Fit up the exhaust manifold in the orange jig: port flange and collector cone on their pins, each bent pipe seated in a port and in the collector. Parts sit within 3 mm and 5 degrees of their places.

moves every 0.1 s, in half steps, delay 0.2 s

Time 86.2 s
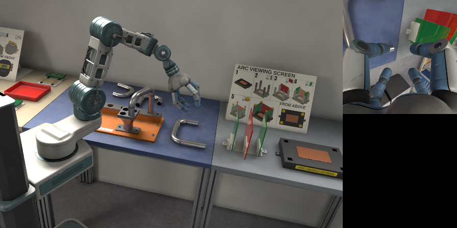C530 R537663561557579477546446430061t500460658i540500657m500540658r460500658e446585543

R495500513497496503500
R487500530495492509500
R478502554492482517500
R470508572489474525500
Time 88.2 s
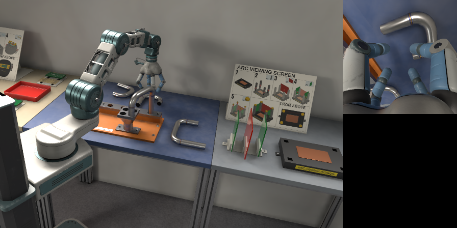C530 R486684631502600491597500526061t500460658i540500657m500540658r460500658e449605576

R459528542507484512500
R476518526506490508500
R491510510
hold
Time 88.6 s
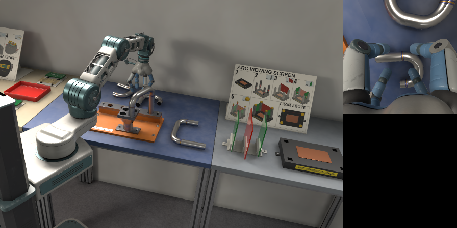C530 R472690643492599493589510544061t500460658i540500657m500540658r460500658e449614582

hold
hold
R507502495
R513506490500502500500
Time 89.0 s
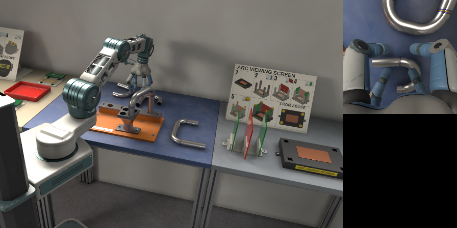C530 R471691644491599494588511545061t500460658i540500657m500540658r460500658e450615583

R521512482500504500500
R527518477501506502500
R523524483
R514528492
